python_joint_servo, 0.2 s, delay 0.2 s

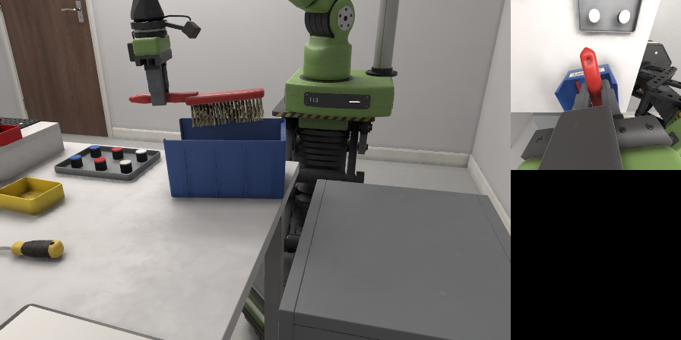R joints 39 53 8 63 10 66 35, 440 -301 181, -1 5 -100, -98 -20 0, 21. Torso joints 180. Camera 1198 106 380, -88 -24 -40, -26 97 -1
arm.servo_j([0.679, 0.917, 0.138, 1.100, 0.180, 1.154, 0.608])
arm.gripper.move(0.021)
torso.move(0.180)

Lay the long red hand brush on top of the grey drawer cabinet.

arm.servo_j([0.688, 0.925, 0.141, 1.013, 0.170, 1.269, 0.605])
arm.gripper.move(0.000)
